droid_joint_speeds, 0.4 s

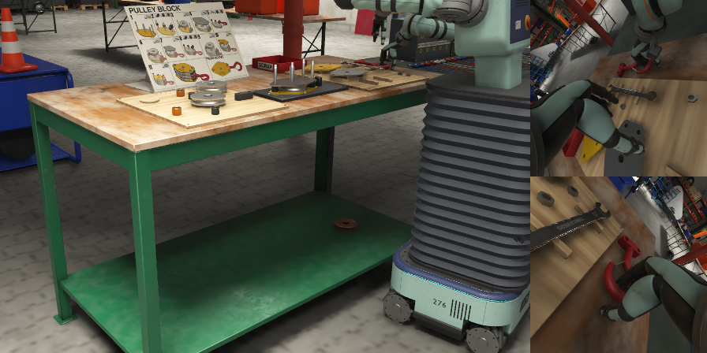R joints 39 54 -39 121 61 -107 104, 490 -228 863, 1 0 -100, 97 -22 1, 21, tips 13 15 105, 13 61 105, 5 37 62. L joints 91 43 -71 119 83 -81 82, 436 -29 990, 0 0 -100, -75 66 0, 48, tips 13 2 104, 13 -81 105, 5 -36 63. Torso joints 232. Base. Camera -564 1888 1248, 58 -73 -35, -78 -63 1

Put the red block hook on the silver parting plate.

[-0.21, -0.01, -0.06, 0.50, 0.10, -0.56, 0.62, 0.74, 0.000, 0.000, 0.000, 0.000, 0.007, 0.001, 0.000, 0.000, 0.000, 0.00, 0.00, 0.00, 0.00, 0.00, 0.00, 0.00, 0.40, 0.000, 0.000, 0.000, 0.000, 0.000, 0.000, 0.000, 0.000, 0.000, 0.000, 0.000, 0.000, 0.000]
